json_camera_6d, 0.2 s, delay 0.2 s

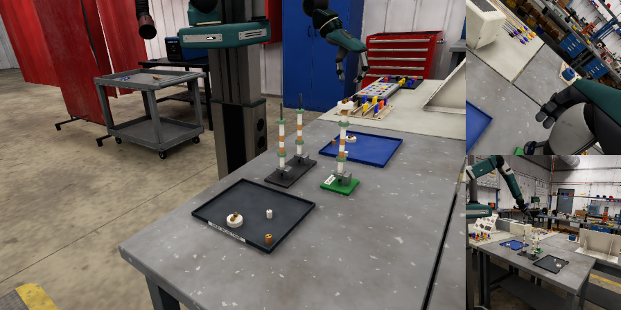R 345 -228 879, 8 91 41, 70 24 -67, 32, tips 15 24 124, 21 70 125, 4 70 125. Base. Camera 473, -8 -91 -42
{"arm": {"position": [0.345, -0.228, 0.879], "rotation": [0.712, -0.340, 0.614, 0.698, 0.243, -0.674], "gripper": 0.032, "thumb": [0.015, 0.024, 0.124], "index": [0.021, 0.070, 0.125], "middle": [0.004, 0.070, 0.125]}, "base": [0.000, 0.000, 0.000]}

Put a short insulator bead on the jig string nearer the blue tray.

{"arm": {"position": [0.377, -0.211, 0.942], "rotation": [0.646, -0.362, 0.672, 0.760, 0.217, -0.613], "gripper": 0.030, "thumb": [0.015, 0.024, 0.124], "index": [0.021, 0.070, 0.125], "middle": [0.004, 0.070, 0.125]}, "base": [0.000, 0.000, 0.000]}
